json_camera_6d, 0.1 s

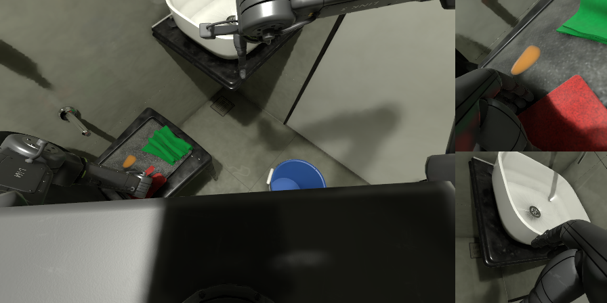R 29 -212 448, 0 37 93, -6 -93 37, 81, tips 13 -10 103, 18 89 104, 3 89 105, -11 90 102, -24 88 86. L -353 119 843, 4 40 92, 81 52 -26, 68, tips 13 1 104, 18 -80 105, 3 -80 105, -10 -80 102, -23 -80 89. Camera 1282, 0 -37 -93
{"right": {"position": [0.029, -0.212, 0.448], "rotation": [-0.998, 0.058, -0.022, -0.062, -0.926, 0.371], "gripper": 0.081, "thumb": [0.013, -0.010, 0.103], "index": [0.018, 0.089, 0.104], "middle": [0.003, 0.089, 0.105], "ring": [-0.011, 0.090, 0.102], "little": [-0.024, 0.088, 0.086]}, "left": {"position": [-0.353, 0.119, 0.843], "rotation": [0.579, -0.755, 0.307, 0.814, 0.520, -0.259], "gripper": 0.068, "thumb": [0.013, 0.001, 0.104], "index": [0.018, -0.080, 0.105], "middle": [0.003, -0.080, 0.105], "ring": [-0.010, -0.080, 0.102], "little": [-0.023, -0.080, 0.089]}}

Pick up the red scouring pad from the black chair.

{"right": {"position": [0.029, -0.212, 0.448], "rotation": [-0.998, 0.058, -0.023, -0.062, -0.927, 0.371], "gripper": 0.081, "thumb": [0.013, -0.010, 0.103], "index": [0.018, 0.089, 0.104], "middle": [0.003, 0.089, 0.105], "ring": [-0.011, 0.090, 0.102], "little": [-0.024, 0.088, 0.086]}, "left": {"position": [-0.352, 0.121, 0.846], "rotation": [0.579, -0.755, 0.307, 0.814, 0.520, -0.258], "gripper": 0.068, "thumb": [0.013, 0.001, 0.104], "index": [0.018, -0.080, 0.105], "middle": [0.003, -0.080, 0.105], "ring": [-0.010, -0.081, 0.102], "little": [-0.024, -0.081, 0.089]}}
